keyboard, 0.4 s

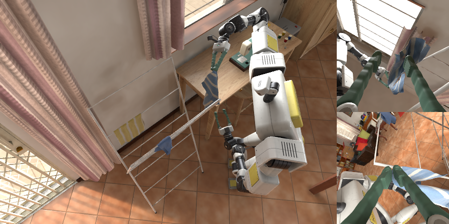R 233 1084 950, -33 40 -85, -56 65 52, 2. L 329 1532 918, -30 -52 80, -95 10 -30, 50. Camera 2408, -3 85 52, 100 4 0

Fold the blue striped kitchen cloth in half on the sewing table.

R> x2 L> a4 r2 w4 i7 e10 l11
